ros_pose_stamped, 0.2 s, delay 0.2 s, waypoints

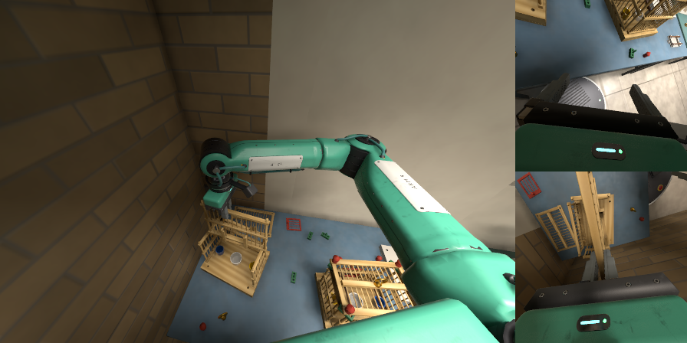R 471 24 453, 0 0 -100, -88 47 0, 11. L 114 16 168, 30 -66 -69, -70 -64 32, 110. Base. Head -10 40. Camera 137 -14 891, 75 -13 -65, -17 -98 0
right_pose: {position: {x: 0.4711, y: 0.0237, z: 0.4531}, orientation: {x: -0.514, y: 0.858, z: -0.001, w: 0.001}}
right_gripper: {position: 0.0113}
left_pose: {position: {x: 0.1140, y: 0.0157, z: 0.1676}, orientation: {x: 0.863, y: -0.313, z: 0.275, w: 0.285}}
left_gripper: {position: 0.1100}
base: {forward: 0.0000, left: 0.0000, turn_left: 0.000}
head: {pan: -0.176, tilt: 0.700}

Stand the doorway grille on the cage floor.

right_pose: {position: {x: 0.4556, y: 0.1077, z: 0.3731}, orientation: {x: -0.528, y: 0.849, z: 0.000, w: 0.005}}
right_gripper: {position: 0.0000}
left_pose: {position: {x: 0.1140, y: 0.0157, z: 0.1676}, orientation: {x: 0.865, y: -0.310, z: 0.274, w: 0.283}}
base: {forward: 0.0000, left: -0.0003, turn_left: 0.000}
head: {pan: -0.176, tilt: 0.711}
